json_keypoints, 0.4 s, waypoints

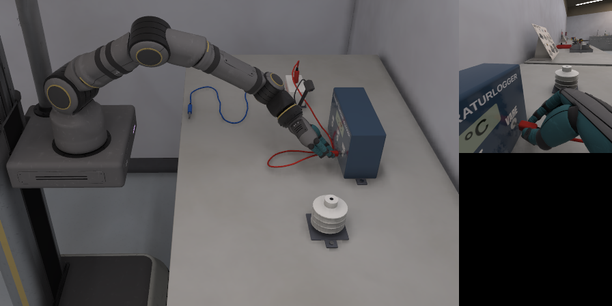R 683 -115 49, 75 -1 -66, -1 -100 0, 2, tips 13 29 104, 13 49 105, 6 38 54. Base. Camera 400 -1122 791, 3 80 -59, 100 -3 1
{"arm": {"points": [592.8, -113.9, 128.3, 682.8, -104.5, 48.7, 682.5, -126.4, 48.8], "thumb": [13.0, 28.9, 103.9], "index": [13.4, 49.4, 104.8], "middle": [5.8, 37.7, 53.8]}, "base": [0.0, 0.0, 0.000]}

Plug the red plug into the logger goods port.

{"arm": {"points": [594.1, -113.8, 127.9, 684.2, -105.2, 48.5, 684.0, -125.2, 48.6], "thumb": [15.0, 39.0, 100.9], "index": [15.4, 38.3, 101.8], "middle": [5.8, 37.7, 52.8]}, "base": [0.3, 0.6, 0.000]}
